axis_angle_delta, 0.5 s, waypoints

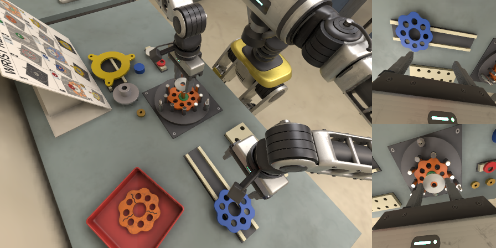R 346 52 105, 0 0 -100, 12 -99 0, 53. L 350 381 116, 0 -1 -100, 5 -100 1, 98. Base. Camera 547 384 566, -27 -37 -89, -89 45 8

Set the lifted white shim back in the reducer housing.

right position: -0.1 0.9 -1.8; rotation: 0.92 -0.32 0.22 0.3; gripper: 4.3
left position: -0.5 6.7 -4.3; rotation: 0.03 0.00 1.00 4.8
base: 0.0 0.0 0.0
